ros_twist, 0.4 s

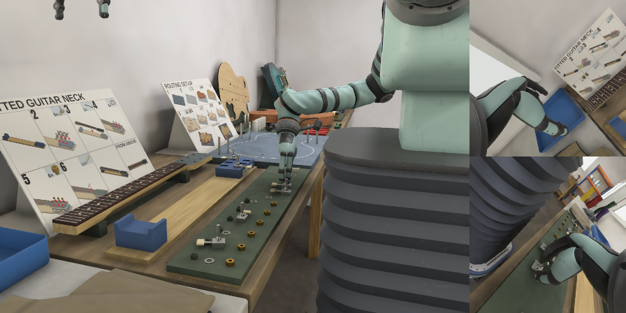R 276 -204 33, 0 0 -100, -5 100 0, 32, tips 12 17 104, 18 61 105, 4 62 105. L 509 254 400, 0 0 -100, -100 0 0, 47, tips 13 2 104, 12 -80 105, 5 -36 62. Base. Camera 77 774 329, 32 -92 -24, -94 -33 0

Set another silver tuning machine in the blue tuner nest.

right_twist: {linear: {x: 0.001, y: 0.005, z: -0.031}, angular: {x: 0.00, y: 0.00, z: 0.00}}
right_gripper: {position: 0.027}
right_thumb: {thumb_x: 0.002, thumb_y: 0.005, thumb_z: 0.000}
right_index: {index_x: 0.000, index_y: -0.005, index_z: 0.000}
right_middle: {middle_x: 0.001, middle_y: -0.002, middle_z: 0.000}
left_twist: {linear: {x: 0.000, y: 0.000, z: 0.000}, angular: {x: 0.00, y: 0.00, z: 0.00}}
left_gripper: {position: 0.047}
left_thumb: {thumb_x: 0.000, thumb_y: 0.000, thumb_z: 0.000}
left_index: {index_x: 0.000, index_y: 0.000, index_z: 0.000}
left_middle: {middle_x: 0.000, middle_y: 0.000, middle_z: 0.000}
cmd_vel: {linear: {x: 0.000, y: 0.000}, angular: {z: 0.000}}
